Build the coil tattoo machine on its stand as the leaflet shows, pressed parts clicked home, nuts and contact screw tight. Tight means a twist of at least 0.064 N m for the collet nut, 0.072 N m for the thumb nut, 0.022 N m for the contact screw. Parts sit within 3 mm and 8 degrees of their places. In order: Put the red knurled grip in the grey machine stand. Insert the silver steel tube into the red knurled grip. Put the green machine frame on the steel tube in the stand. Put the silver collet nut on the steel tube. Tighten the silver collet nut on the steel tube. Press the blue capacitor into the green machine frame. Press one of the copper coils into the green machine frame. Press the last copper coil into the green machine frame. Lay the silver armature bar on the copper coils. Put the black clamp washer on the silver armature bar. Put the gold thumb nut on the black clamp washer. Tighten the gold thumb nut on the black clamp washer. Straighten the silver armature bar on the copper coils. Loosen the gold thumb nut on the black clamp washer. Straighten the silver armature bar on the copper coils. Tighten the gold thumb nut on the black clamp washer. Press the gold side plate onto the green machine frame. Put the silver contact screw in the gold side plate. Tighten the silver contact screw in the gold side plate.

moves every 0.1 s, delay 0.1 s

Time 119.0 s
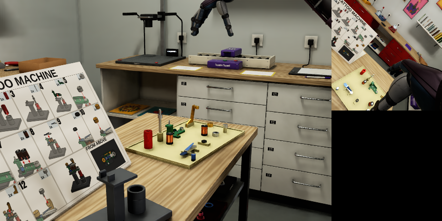C515 R532517495499600501409499541081t513490603i518589604m503589605r489590602l476588586e601477535

R500500499
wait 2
Re499497501
hold
Re499494502
R501501498e498493502
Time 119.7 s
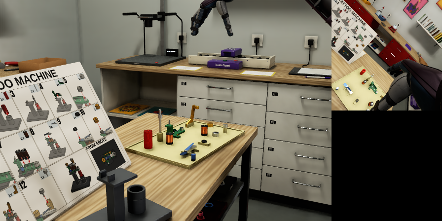C515 R532517495499600501409499541081t513490603i518589604m503589605r489590602l476588586e601476535

Re498491503
Re497491503
Re497490503
Re497489503
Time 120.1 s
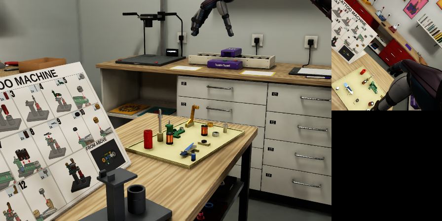C515 R532517495499600501409499541081t513490603i518589604m503589605r489590602l476588586e600472536

Re496488503
Re495487503
Re495487503
Re495487503
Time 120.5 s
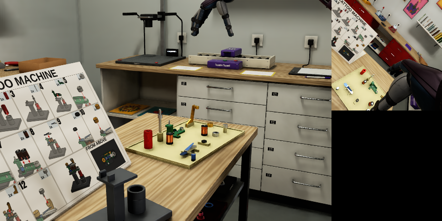C515 R532518495500600501409499541081t513490603i518589604m503589605r489590602l476588586e598467538

Re494487503
Re493486503
Re493486502
Re493487502
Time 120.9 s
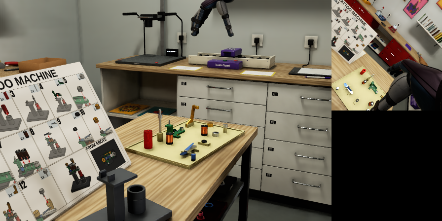C515 R532518495499600501409499541081t513490603i518589604m503589605r489590602l476588586e596461539

Re493488502
Re493488502
R500500499e493488501
Re493489501
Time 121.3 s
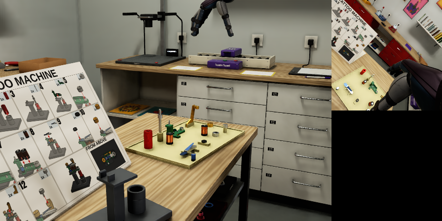C515 R532518495500600501409499541081t513490603i518589604m503589605r489590602l476588586e593456539

Re493490501
Re493490501
Re493490501
Re493490501
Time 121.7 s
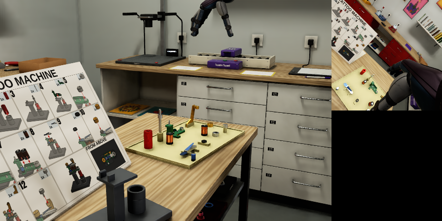C515 R532518495499600501409499540081t513490603i518589604m503589605r489590602l476588586e590452540

Re493491501
Re493491501
Re493491501
R500499498e494493500
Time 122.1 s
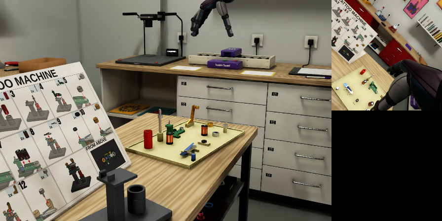C515 R532518495500600501409499541081t513490603i518589604m503589605r489590602l476588586e587448540

Re495495500
Re497496500
R501498499e497496500
Re498497501
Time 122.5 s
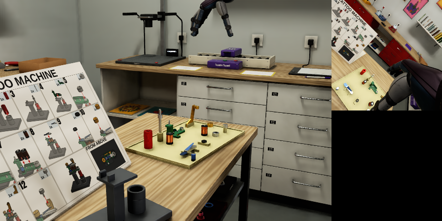C515 R532518495499600501409499541081t513490603i518589604m503589605r489590602l476588586e585446540

hold
hold
hold
hold
hold
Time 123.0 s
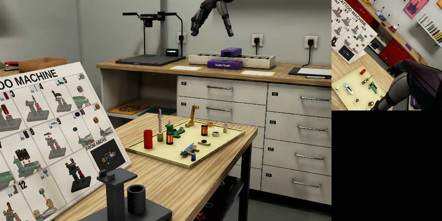C515 R532517495499600501409499541081t513490603i518589604m503589605r489590602l476588586e585446540

B503502506
B508506519
B514511534
B520516547
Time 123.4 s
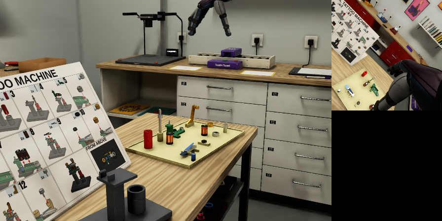C515 R526517488499600500407499535081t513490603i518589604m503589605r489590602l476588586e575446536

B525519557
B528522565
R499500499 B530524569
B530524570
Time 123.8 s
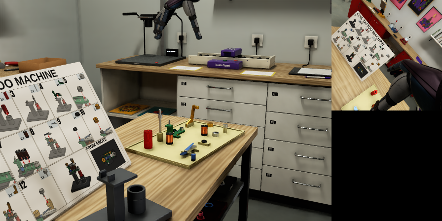C515 R503518463499600500401499517081t513490603i518589604m503589605r489590602l476588586e543446519

B528523567
B525520561
B521517550
B516512538
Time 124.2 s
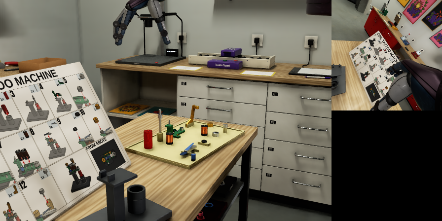C515 R487518434500600501400500498081t513490603i518589604m503589605r489590602l476588586e516446498

B511508524
hold
hold
hold
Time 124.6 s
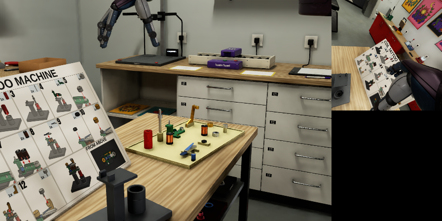C515 R484517427499600500400499494081t513490603i518589604m503589605r489590602l476588586e510446492

hold
hold
hold
hold
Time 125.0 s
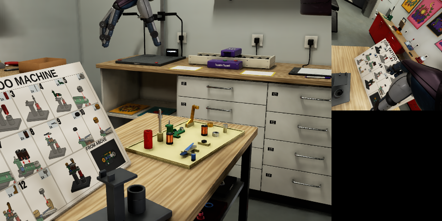C515 R484517427499600500400499494081t513490603i518589604m503589605r489590602l476588586e510446492

hold
R502500501
R502506511500503500500
R502515522500507500500
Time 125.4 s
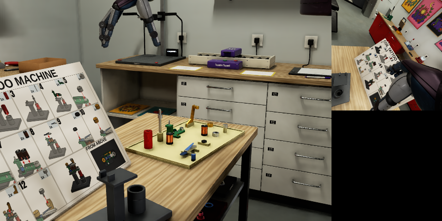C515 R484518429499600500400499496081t513490603i518589604m503589605r489590602l476588586e511447493

R502525534500512500500
R503532541500516500500
R505537545500518500500
R507538545501518500500
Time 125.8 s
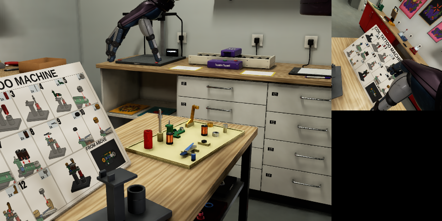C515 R485530445499600500401500516081t513490603i518589604m503590605r489590602l476588586e513456503

R505538543501519500500
R503538542501519500500e510522518
R503538541500519500500
R504538541500519501500
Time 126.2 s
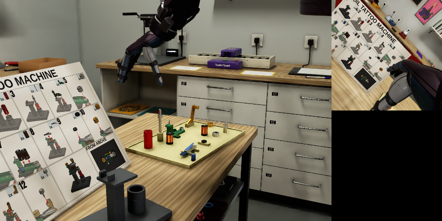C515 R486546463500600500409500541081t513490603i518589604m503590605r489590602l476588586e518466511

R504538541500518501500
R504539542501518500500
R504540542501519500500
R504539541500519500500
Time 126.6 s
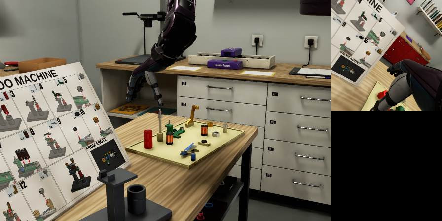C515 R488562481500600501423499563081t513490603i518589604m503590605r489590602l476588586e523475516

R505538539500518500500
R506535537501516500500
R505529529501512501500e504514500
R502521518500507501500
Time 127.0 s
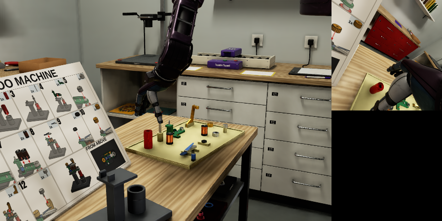C515 R490577496500600501439499579081t513490603i518589604m503590605r489590602l476588586e526483517

R501512508500503500500
hold
hold
hold
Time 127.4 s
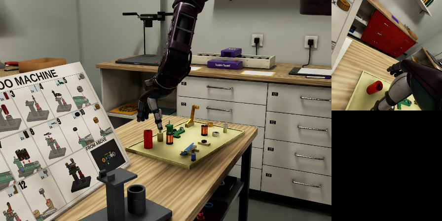C515 R490580498500600501441499581081t513490603i518589604m503590605r489590602l476588586e526484517

hold
hold
R501499498
hold
hold
R500499498
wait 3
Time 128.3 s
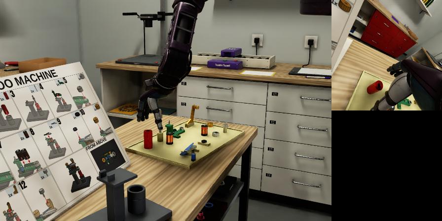C515 R490580498500600501441499581081t513490603i518589604m503590605r489590602l476588586e526484517

Ri501500500r500493501l500499501
Rm501500500r500468497l501483506
Ri502500500m502500500r501447476l505456499
Rr502454458l506447476
Rr502475461l504463460
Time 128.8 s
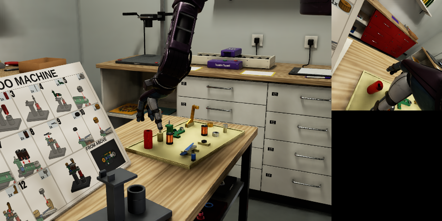C515 R490580498500600501441499581081t513490603i519589604m505589605r491539581l481546585e526484517

Rr500496477l501487466
Rr500499493l500501485
Rr500500495l501501495
R500501500t500511501i500486501m500488500
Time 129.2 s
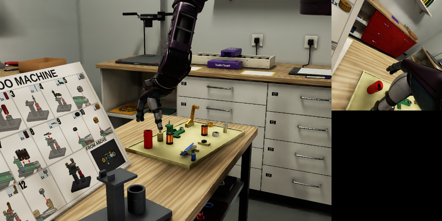C515 R490580498500600501441499581081t513489603i520589604m505589605r491534558l482533552e526484517

R498504502t500512501i500485501
R497507503t500513501i500487500m500488500l500500499
R496507503t500512500i500490500m500488500
R496509502t500513500i500495500m500488500e502509499
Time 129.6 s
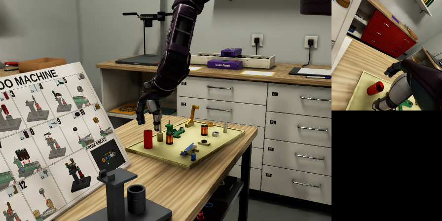C515 R489583499500600501441499581057t513504605i520572605m505575605r492534556l482533550e526486516

R497511501t500505500i500495500m500493500e504513499
R500513501t500504500i500495500m500495500
R501511501i500499500m500499500
R500508500500500501500t500506499i500498500m500497499r500500498l500500499
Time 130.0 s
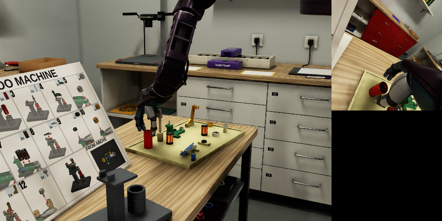C515 R488587500500600501441500581043t513511605i520566605m505566605r492534556l482533550e526490515

Rt500501500i500499500m500499500r500500499l501500500
Rt500505499i500495499m500496499l500500499
Rt500499500i500499500m500500501r500500501l500500501
Rt500504500i500495500m500495500
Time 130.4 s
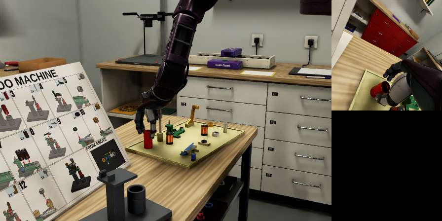C515 R487588500500600501441499581036t513515604i520564605m505564605r492533555l482533549e526491515

Rt500504500
Ri500495500m500495500
Rt500504500i500495500m500495500
Rt500503500i500495500m500495500
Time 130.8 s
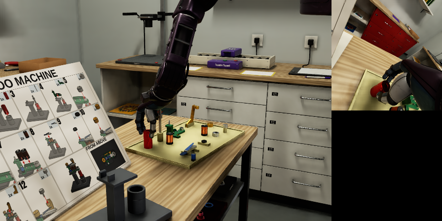C515 R488588500500600501441499581028t513518604i520559605m505559605r492534556l482533550e526491515

Rt500503500i500495500m500495500
Rt500503500i500495500m500495500
Rt500504500i500495500m500495500
Rt500499500i500495500m500495500
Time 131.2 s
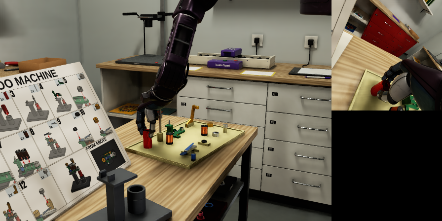C515 R488588500500600501441499581020t513520604i520553605m505553606r492534556l482533550e526491515

Rt500501500i500499500m500499500
Rt500507499i500498499m500498499r500500499l500500499
Rt501513497i499497499m500497498r500500497l500500498
Rt501514496i499496498m500495497l501500498
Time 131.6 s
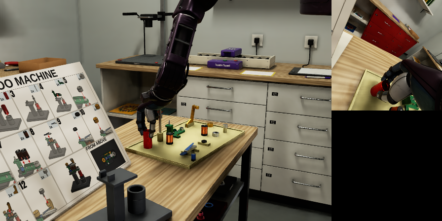C515 R488588500500600501441499581019t513521605i520552605m505553606r492534555l482533549e526491515

Rt501512497l501500498
R501498499t501512497i499493498m500493497r500500498l501501498
R501494499r500500498
R500491499r500500498l500500498
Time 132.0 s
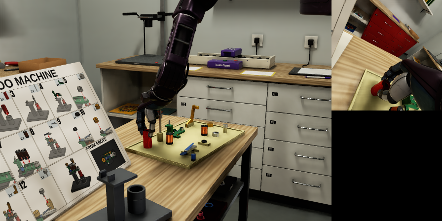C515 R488588500500600501441499581018t513522604i520552605m505553605r492534552l482534547e526490515

R500489499
R500490499r500500498l500500498
hold
hold
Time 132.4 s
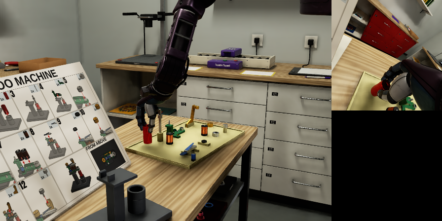C515 R487584500500600501441499581018t513522604i520552605m506552605r492533550l482534545e527488516

Rr500501498l500501498
hold
R500497498
R501489496
R501480493500499500500m499494498r500501499
R501480491
